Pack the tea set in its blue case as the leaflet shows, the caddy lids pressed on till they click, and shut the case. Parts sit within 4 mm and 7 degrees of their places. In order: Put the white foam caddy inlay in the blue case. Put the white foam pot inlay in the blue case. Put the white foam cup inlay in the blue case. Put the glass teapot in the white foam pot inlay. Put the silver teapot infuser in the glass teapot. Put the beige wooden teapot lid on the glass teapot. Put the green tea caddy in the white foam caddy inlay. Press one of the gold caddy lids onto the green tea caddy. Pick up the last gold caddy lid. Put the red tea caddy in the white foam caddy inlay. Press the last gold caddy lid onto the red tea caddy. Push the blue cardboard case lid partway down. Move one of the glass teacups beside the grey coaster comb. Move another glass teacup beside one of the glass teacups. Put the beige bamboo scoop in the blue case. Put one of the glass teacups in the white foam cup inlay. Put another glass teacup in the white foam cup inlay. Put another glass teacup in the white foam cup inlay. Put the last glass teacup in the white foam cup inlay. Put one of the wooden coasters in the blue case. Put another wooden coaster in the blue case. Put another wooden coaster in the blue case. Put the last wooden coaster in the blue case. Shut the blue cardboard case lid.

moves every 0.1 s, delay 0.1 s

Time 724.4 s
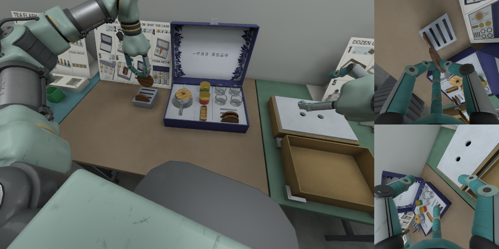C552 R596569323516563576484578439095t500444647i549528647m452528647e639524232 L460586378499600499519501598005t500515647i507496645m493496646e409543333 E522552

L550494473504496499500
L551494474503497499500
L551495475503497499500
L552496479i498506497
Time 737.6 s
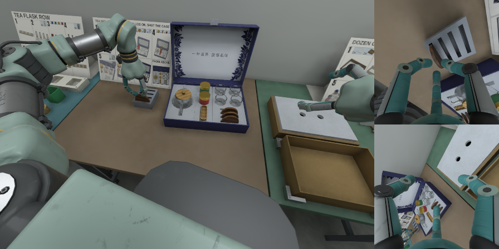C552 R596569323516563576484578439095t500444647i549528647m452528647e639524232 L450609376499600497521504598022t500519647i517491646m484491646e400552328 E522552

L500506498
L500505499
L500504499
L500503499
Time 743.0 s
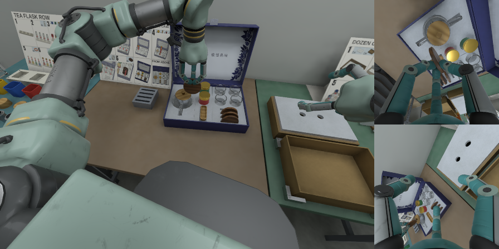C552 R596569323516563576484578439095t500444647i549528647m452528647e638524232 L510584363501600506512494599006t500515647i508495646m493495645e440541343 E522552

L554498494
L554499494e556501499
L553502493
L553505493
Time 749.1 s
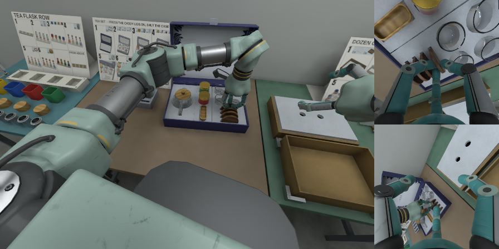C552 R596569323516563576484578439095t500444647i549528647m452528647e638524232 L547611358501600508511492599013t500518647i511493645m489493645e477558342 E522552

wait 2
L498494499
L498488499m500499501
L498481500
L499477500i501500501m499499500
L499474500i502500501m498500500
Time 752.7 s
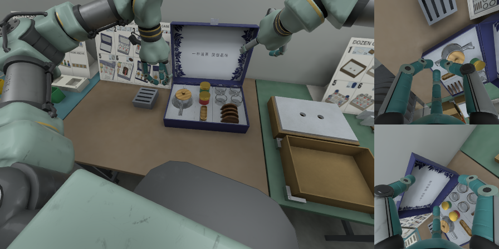C552 R563558381506563577492577437095t500444647i549528647m452528647e606518280 L476582362501600508511492599017t500517647i514491647m486492647e413541335 E522552

R476489540500497500500 L445496502
R478489537 L449496501
R480491533501497500500 L455496501
R484493526 L464497501
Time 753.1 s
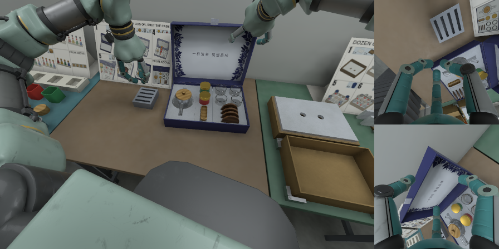C552 R555555395504564577494577437095t500444647i549528647m452528647e593520289 L458581363501600508511492599017t500517647i514491647m486492647e399541326 E522552

R489494518 L474498500
R494496510 L485498500
hold
hold
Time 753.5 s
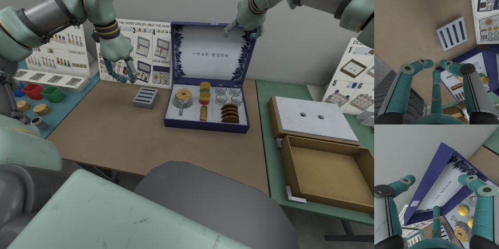C552 R551554402503563578495578437095t500444647i549528647m452528647e584522294 L449581363501600508511492599017t500517647i514491647m486492647e393542321 E522552

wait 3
L501498498
R501498498 L502498498
L503498498
hold
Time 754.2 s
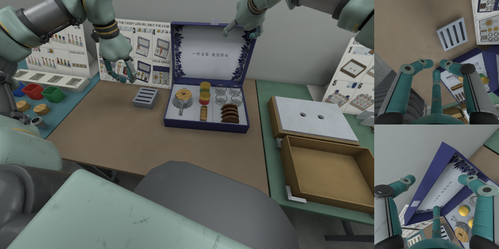C552 R551554402503563578495578437095t500444647i549528647m452528647e584522294 L449581363501600508511492599017t500517647i514491647m486492647e392542320 E522552

hold
hold
hold
R501502502
R501506506
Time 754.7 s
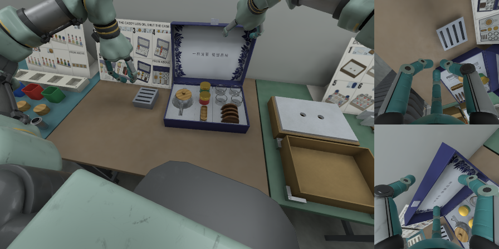C552 R551554402503563578495578437095t500444647i549528647m452528647e584522294 L449581363501600508511492599017t500517647i514491647m486492647e393542321 E522552

R501512513
R501514517
R501516520
R501517520500500501500
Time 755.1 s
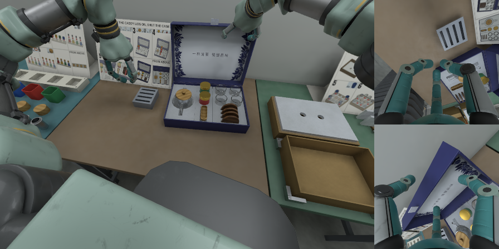C552 R551558407503563578495578437095t500444647i549528647m452528647e580525296 L449581363501600508511492599017t500517647i514491647m486492647e393542321 E522552

R501518519
R502518518
R502519514500500500500
R501518510
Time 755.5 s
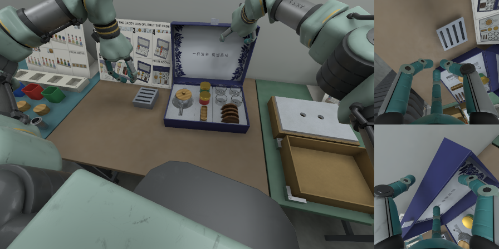C552 R552564414502563577494577437095t500444647i549528647m452528647e572532300 L449581363501600508511492599017t500517647i514491647m486492647e393542321 E522552

R500515505
R500511502
R500506499
hold
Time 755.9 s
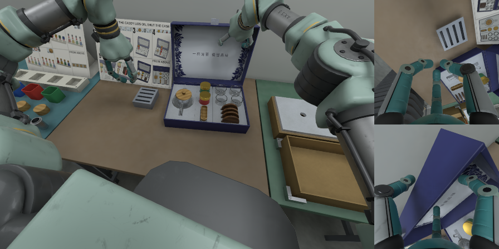C552 R552569417502564577494577437095t500444647i549528647m452528647e565538302 L449581363501600508511492599017t500517647i514491647m486492647e393542320 E522552

hold
R501499496
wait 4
R501499494
hold
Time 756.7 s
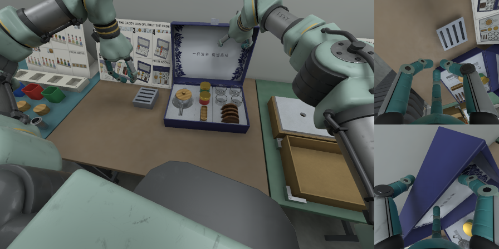C552 R552570418502563577494577437095t500444647i549528647m452528647e565538302 L449581363501600508511492599017t500517647i514491647m486492647e393542321 E522552

hold
hold
hold
R495497492499499499500
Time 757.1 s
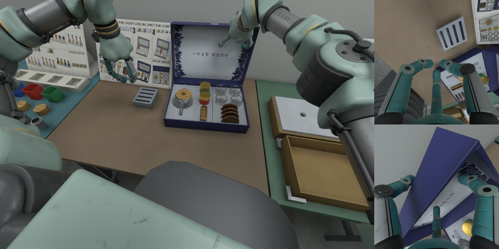C552 R552570417502563577494577437095t500444647i549528647m452528647e566538302 L449581363501600508511492599017t500517647i514491647m486492647e393542321 E522552

R490495488497499499500
R484493483495498499500
R480492480493498499500
R477492478493497499500t500501500
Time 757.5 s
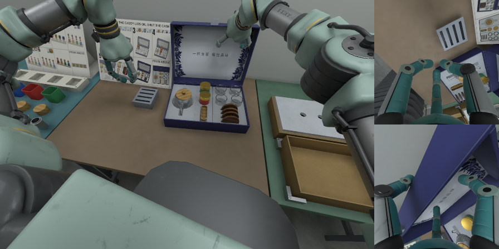C552 R548569414502566575496575434096t500444646i549528647m452528647e567536302 L449581363501600508511492599017t500517647i514491647m486492647e393542320 E522552

R476493477492497498500
R476492477492498499500
R476493477492498499500
R476493477493498500500t500502500
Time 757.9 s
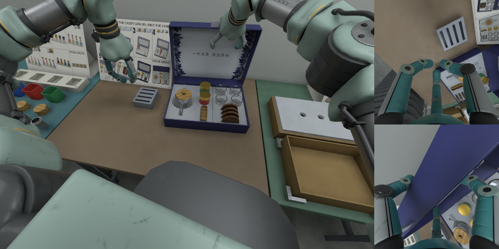C552 R540567407501573569499569427096t500444646i549528647m452528647e566531301 L449581363501600508511492599017t500517647i514491647m486492647e393542321 E522552

R476493477493498500500
R476493477493498500500
R476494477493498500500t500500501
R477494477494498500500t500499500
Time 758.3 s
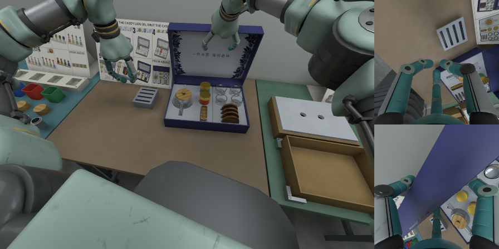C552 R532565400500578563501563422095t500445646i549528647m452528647e564527300 L449581363501600508511492599017t500517647i514491647m486492647e393542321 E522552

R477495477494498500500
R478495476494498500500
R478496476495498500500
R479497476495498500500
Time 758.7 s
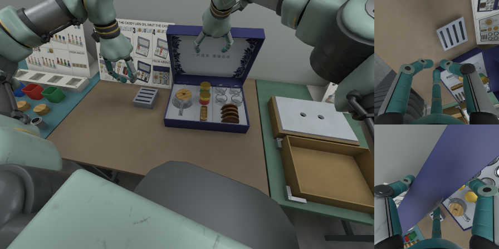C552 R524564393498582557503557418095t500444647i549528647m452528647e562523299 L449581363501600508511492599017t500517647i514491647m486492647e393542321 E522552

R479498476496498500500
R480499474496497500500
R482500473497496500500
R486502474499495500500
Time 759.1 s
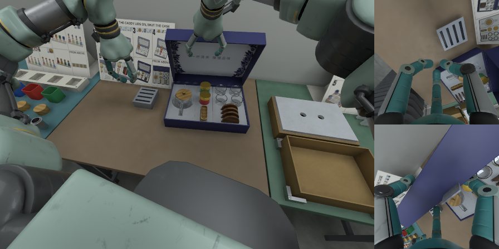C552 R516564385497585553505553415095t500444646i549528647m452528647e561520298 L450581363501600508511492599017t500517647i514491647m486492647e393542321 E522552

R490503476500495500500
R494503480501495500500
R497503484
R498501489
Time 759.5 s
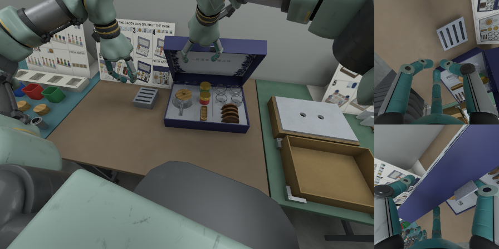C552 R513565378494585553510553416095t500444646i549528647m452528647e566518297 L450581363501600508511492599017t500517647i514491647m486492647e393542321 E522552

R499500494500499500500
hold
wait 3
Ri499499500
R501499499
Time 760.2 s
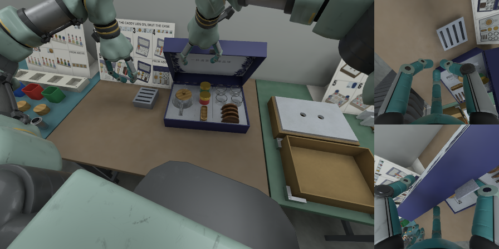C552 R512566377494585553511553416095t500444646i549528647m452528647e567517296 L449581363501600508511492599017t500517647i514491647m486492647e393542321 E522552

R501499500
hold
R500499500
hold
hold
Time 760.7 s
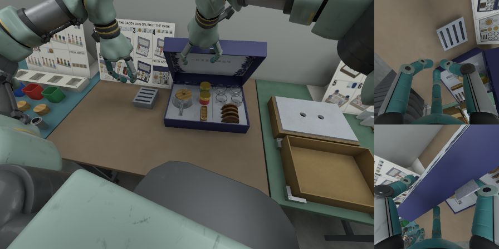C552 R512566377494585553511553416095t500444646i548528647m452528647e567517297 L449581363501600508511492599017t500517647i514491647m486492647e393542321 E522552

hold
Rt500493500i495497500m504498500
Rt500498501i492495500
Rt500492500i492495500
Rt500493500i492495500
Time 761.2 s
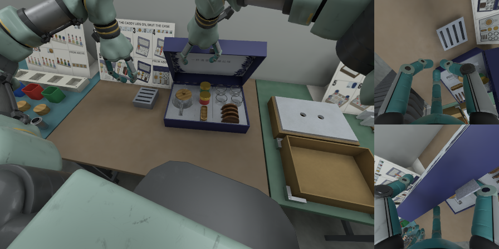C552 R512566377494585553511553416093t500440647i544526647m455526647e567517297 L449581363501600508511492599017t500517647i514491647m486492647e393542321 E522552

Rt500492499i496497499
Rt500494500i501500500
Rt500495500i507503500
Rt500495500i508504500
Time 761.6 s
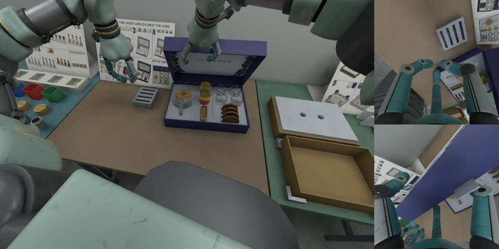C552 R512566377494585553511553416093t500432647i538522646m456526647e567517297 L449581363501600508511492599017t500517647i514491647m486492647e393542321 E522552

Rt500495500i505503500
Rt500495499i501501500
Rt500495499
Rt500495499
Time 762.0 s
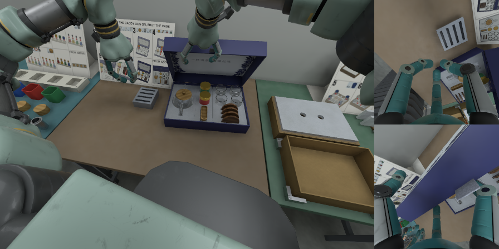C552 R512566377494585553511553416102t500425646i545526647m456526647e567517297 L449581363501600508511492599017t500517647i514491647m486492647e393542321 E522552

hold
Rt500496500
R500500495500499501500t500496499
R498502490500498502500t500496499
R496505484501496503500t500495499
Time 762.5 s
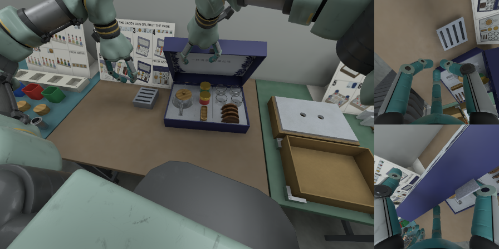C552 R512566377493585553511553416107t500418645i544526647m456526647e567517297 L449581363501600508511492599017t500517647i514491647m486492647e393542321 E522552

R493508478502494504500
R493511475502493504500t500496499
R492514472502493505500t500495498
R494515472502494506500t500495498
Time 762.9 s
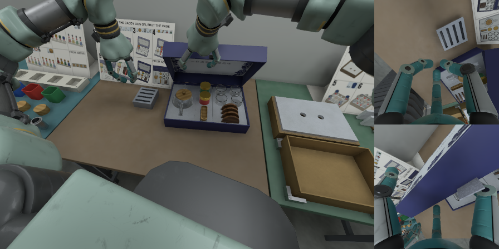C552 R510569371487583554514555418110t500413644i544526647m456526647e573519296 L449581363501600508511492599017t500517647i514491647m486492647e393542321 E522552

R495517473503494506500t500495498
R496517474503494506500t500496498i499499500
R497518473503494507500t500495497
R498517473502494507500t500495497i498498500
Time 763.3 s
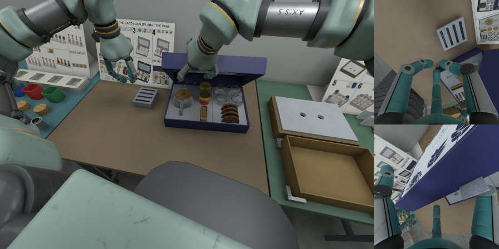C552 R507575363478581555516559421114t500407641i544526647m456526647e581523295 L449581363501600508511492599017t500517647i514491647m486492647e393542321 E522552

R499518473502494507500t500497498
R500517474502495506500t500498499
R500516476501496506500i501499501
R500513480501496505500i502500501
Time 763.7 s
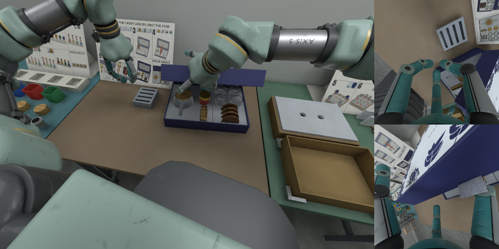C552 R506580355469577555516562423116t500402639i543524647m456526647e590529294 L449581363501600508511492599017t500517647i514491647m486492647e393542321 E522552

R500510485501497504500i503501501
R500506490i503502500
R500503494i502502499
R500500497500499500500i502503498
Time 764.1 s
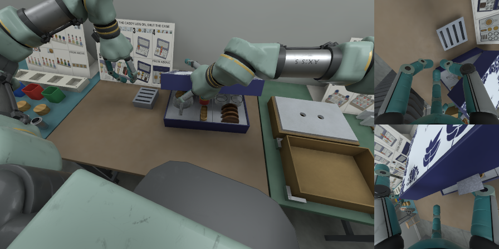C552 R506585349463574555516564425118t500401638i545525648m456526647e594534293 L449581363501600508511492599017t500517647i514491647m486492647e393542321 E522552

hold
Ri500500499
Ri497497500
R501499498i495495500
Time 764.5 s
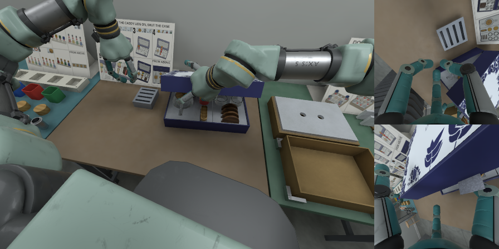C552 R506585348462575555516564425119t500401638i546528646m456526647e594534293 L449581363501600508511492599017t500517647i514491647m486492647e393542321 E522552

R501503496500499501500i496494501
R502508493500499502500i497494501
R503513489500498503500i499496502
R505516487500498504500i501499501
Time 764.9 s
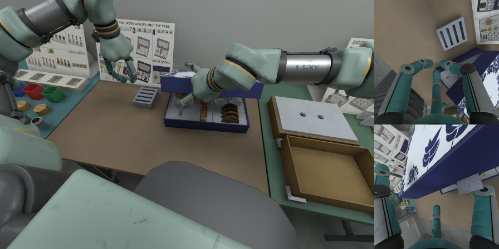C552 R506587347461574555516564425115t500401638i542522647m456526647e595536293 L449581363501600508511492599017t500517647i514491647m486492647e393542321 E522552

R505518486500497504500i503502501
R504519485499497504500i505506500
R504519486499497504500i503507499
R504518487i501506498
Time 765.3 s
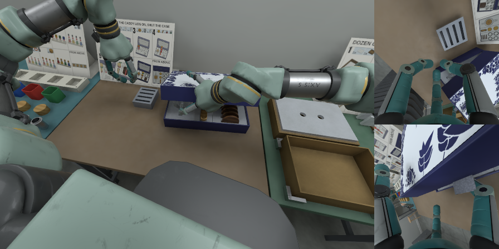C552 R507593344457573553515564425117t500401638i544524648m456526647e600543292 L449581363501600508511492599017t500517647i514491647m486492647e393542321 E522552

R504517489500499503500i502504498
R504516490500499503500i501500499e507516496
R503515491i500495499
R504514492499499502500i497490500
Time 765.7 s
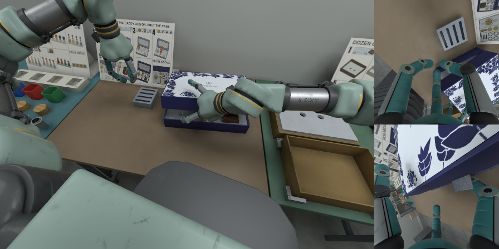C552 R508600340453571552514564425120t500401638i546530646m456526647e603549290 L449581363501600508511492599017t500517647i514491647m486492647e393542321 E522552

R504512493i496490500
R504511493500498501500i498492501
R504510494i498496502
R504510495i497500502
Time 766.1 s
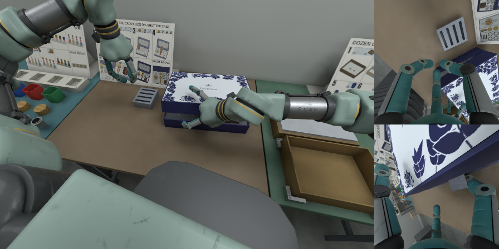C552 R509605338451570551514564425116t500401638i544520646m456526647e605554289 L449581363501600508511492599017t500517647i514491647m486492647e392542321 E522552

R503509496i497506502
R502508496i500508500
R502507497i502509499
R501506498i501505498
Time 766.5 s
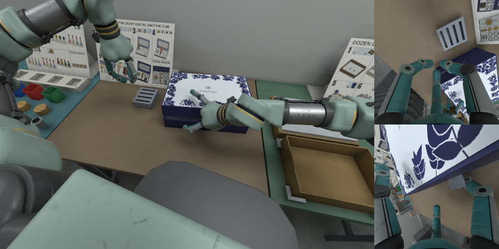C552 R510608337450570551514564425117t500401638i542527648m456526647e606557288 L449581363501600508511492599017t500517647i514491647m486492647e392542321 E522552

R501506498i503502498
R501505498i504496498
R501505498i502494499
R501505499i499492500
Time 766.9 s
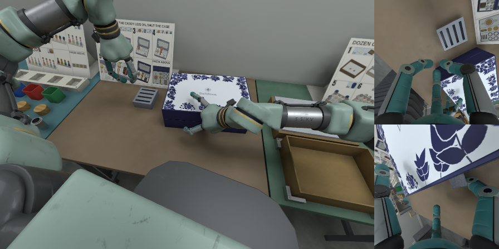C552 R510611336450570551514564425120t500401638i546529645m456526647e607559287 L449581363501600508511492599017t500517647i514491647m486492647e392542321 E522552

R500505499i498491501
R500505499
R500505498i498496502
R500505499i496499502
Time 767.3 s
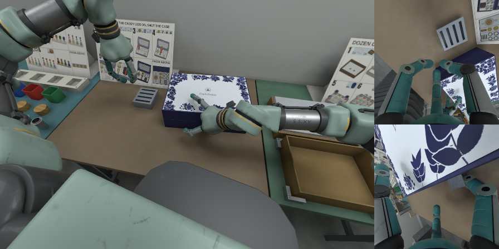C552 R510613337450570551514564425117t500401638i545522646m456526647e607561287 L449581364501600508511492599017t500517647i514491647m486492647e392542321 E522552

R500505499500499500500i496502502
R500504499i497506501
R501504498i500505500
R501503498i502502499
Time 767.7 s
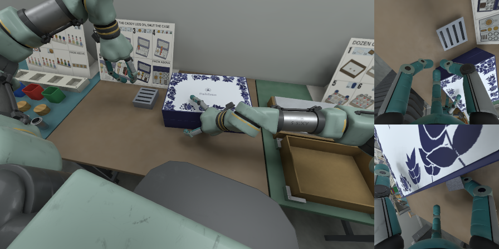C552 R510614337450571550515564425116t500401638i540526648m456526647e606562287 L449581364501600508511492599017t500517647i514491647m486492647e392542321 E522552

Ri503499499
hold
hold
R506496492e505495497 L500498498t500503500i503499500m497498500
R512492485 L499497498t500512500i511494500m489494500
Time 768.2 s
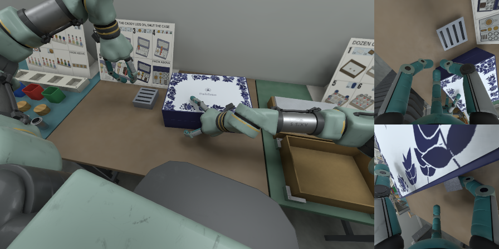C552 R511615336450571550515564425117t500401638i543525647m456526647e607563287 L449581363501600508511492599017t500517647i514491647m486492647e392542321 E522552

R521485478 L498495497t500520500i517490500m483490500
R526478476 L497494496t500524500i522487500m478487500
R529472476 L497494496t500526500i524487500m476486500
R530469477e528473476 L497494497t500522499i521488499m479488499
